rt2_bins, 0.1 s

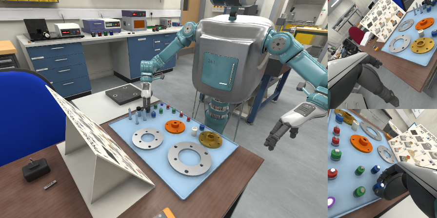R 512 -197 32, 0 0 -100, 79 61 0, 16, tips 15 31 124, 24 62 125, 7 63 125. L 470 400 153, 0 0 -100, -91 42 0, 96, tips 15 12 123, 21 -106 124, 4 -106 125. Base. Camera 1034 378 514, -64 -56 -53, -67 74 3

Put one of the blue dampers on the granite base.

0 129 128 133 128 128 128 251 128 128 128 128 128 128 127 127 128 128 128 128 128 128 128 0 128 128 128 128 128 128 128 128 128 128 128 128
